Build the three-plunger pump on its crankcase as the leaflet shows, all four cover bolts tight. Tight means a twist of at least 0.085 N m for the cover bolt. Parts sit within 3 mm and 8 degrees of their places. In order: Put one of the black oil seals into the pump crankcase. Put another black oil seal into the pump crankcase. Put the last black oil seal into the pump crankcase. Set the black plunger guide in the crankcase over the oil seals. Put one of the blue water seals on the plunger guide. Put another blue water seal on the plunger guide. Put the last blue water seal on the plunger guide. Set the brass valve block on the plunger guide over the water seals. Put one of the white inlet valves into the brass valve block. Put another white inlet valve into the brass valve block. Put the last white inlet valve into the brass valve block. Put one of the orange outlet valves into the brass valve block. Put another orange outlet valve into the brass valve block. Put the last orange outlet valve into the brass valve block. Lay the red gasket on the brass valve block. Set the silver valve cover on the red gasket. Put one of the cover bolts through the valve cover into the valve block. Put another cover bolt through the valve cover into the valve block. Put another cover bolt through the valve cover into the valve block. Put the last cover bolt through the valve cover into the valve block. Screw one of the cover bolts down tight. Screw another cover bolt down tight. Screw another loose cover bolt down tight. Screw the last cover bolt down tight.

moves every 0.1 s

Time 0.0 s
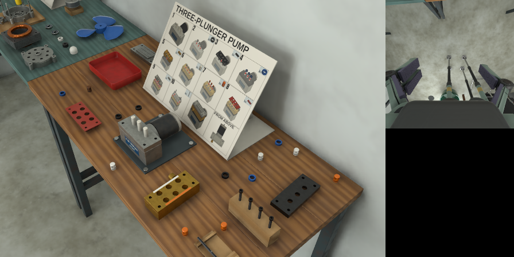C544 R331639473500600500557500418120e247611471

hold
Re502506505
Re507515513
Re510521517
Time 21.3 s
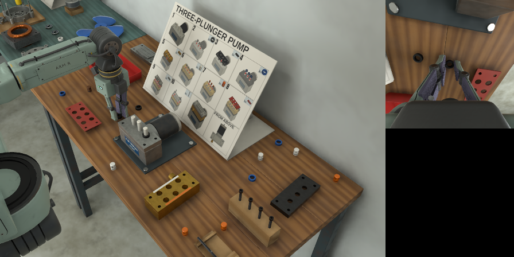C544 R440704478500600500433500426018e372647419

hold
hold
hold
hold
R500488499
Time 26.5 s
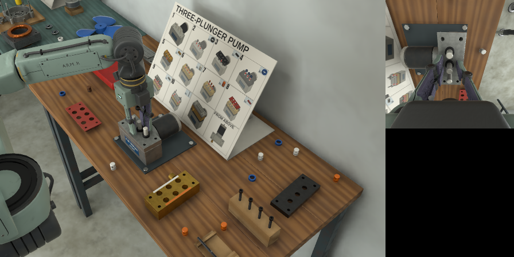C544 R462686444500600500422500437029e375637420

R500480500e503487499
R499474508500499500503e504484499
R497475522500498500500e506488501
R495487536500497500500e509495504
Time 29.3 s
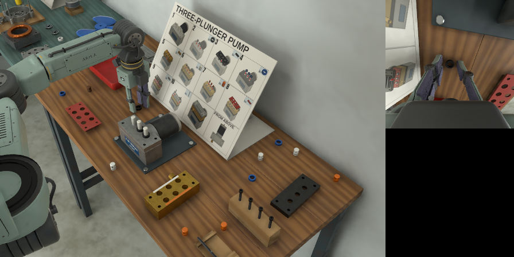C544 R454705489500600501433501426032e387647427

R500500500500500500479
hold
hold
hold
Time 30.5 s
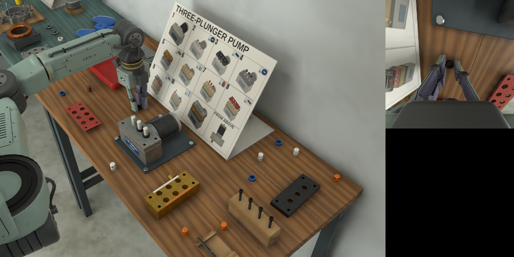C544 R454705489500600501433501426017e387647427

R500488498
R500474494499499500500
R501465483
R501464471500498501500e487479492
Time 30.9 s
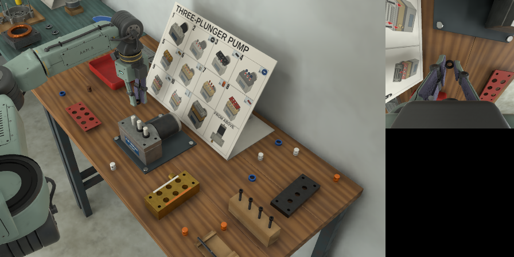C544 R455695485501600500433500425017e386643427

R502466461500498501500e484479490
R503470457499498500500e484482489
R503475455e485485489
R502477455499498500500
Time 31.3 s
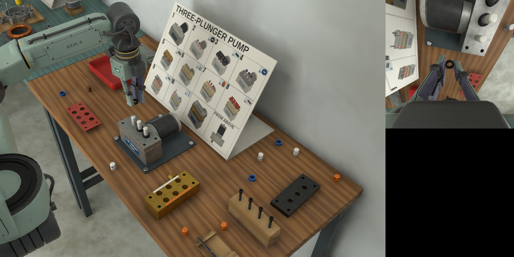C544 R456682468500600501435501424017e379635422

R502481460
R502487469
R502493477498499500500
R501496483
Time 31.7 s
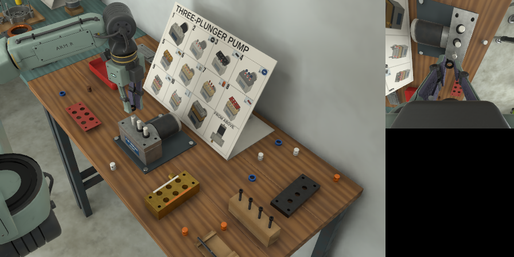C544 R457676453500600501437501422017e375632419

R501501489
R501505494e499499499
R501505498
hold
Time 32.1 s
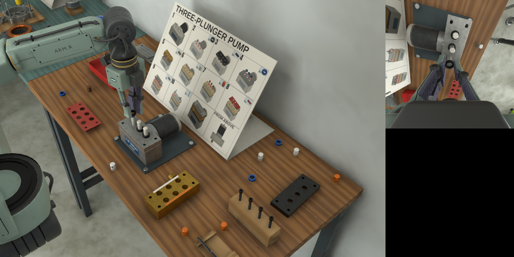C544 R457677450500600500437500422017e374631418

hold
hold
R500503500
R500506500500501500500
R500507500500507500500
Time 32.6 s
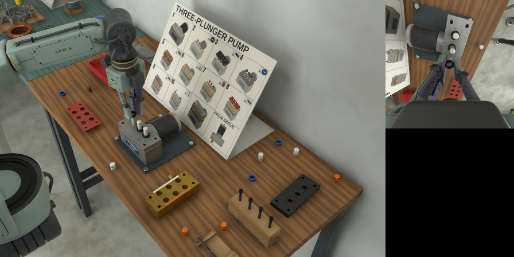C544 R457678450500600500437500423017e374632418

R500505500500513500500
R500504500500516500500
R500504500500516500500e501503501
R500504500500516500500
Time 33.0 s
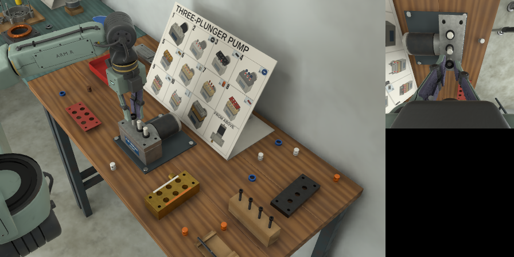C544 R457680450500600500422500438017e374635419

R500504500501515500500
R501503500500509500500
R500501500500504500500
hold
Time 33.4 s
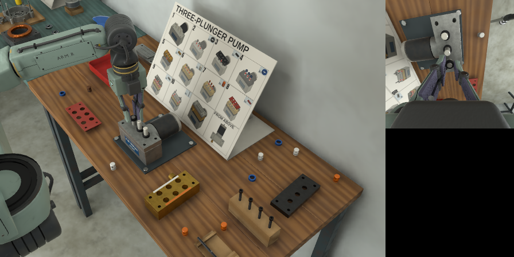C544 R457681450500600500413500450017e374637419

hold
R500504501500493500500
R500508501500487500500
R501509500500489500500
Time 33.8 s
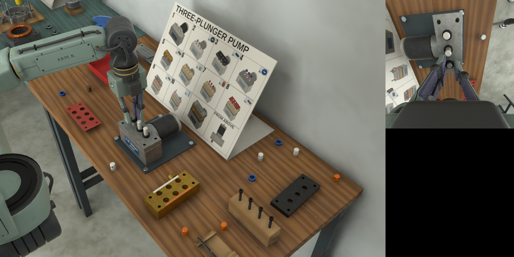C544 R457683450500600500418500442017e374637419

R500508500500493500500
R500507500
R500505500e498500499
Re499497499
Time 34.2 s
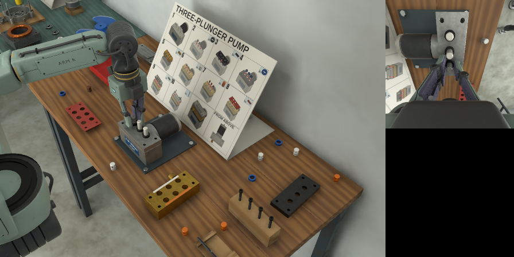C544 R457686450500600500422500437017e373638419

hold
hold
R500500500500500500514
R500500500500500500511
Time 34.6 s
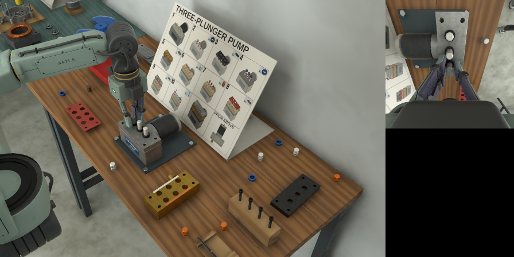C544 R457686450500600500422500437017e373637419

hold
hold
hold
hold
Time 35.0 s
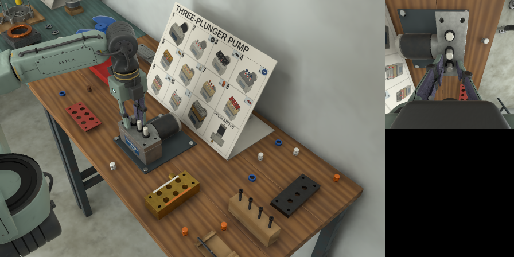C544 R457686450500600500422500437028e373638419

R500493500
R500481500
R506473497500502500540
R518470491500507500540e516479505
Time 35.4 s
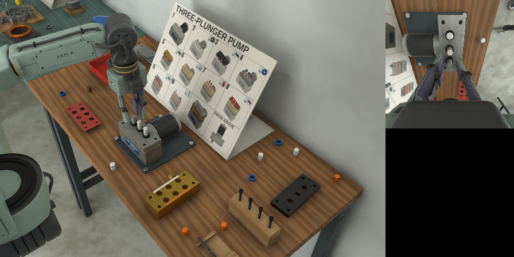C544 R458679450500600500421500438029e375635419

R532478485500512500540e523470506
R541492482500516500538e531479511
R547503479500520500500e537493516
R548508479500521500500e539501517
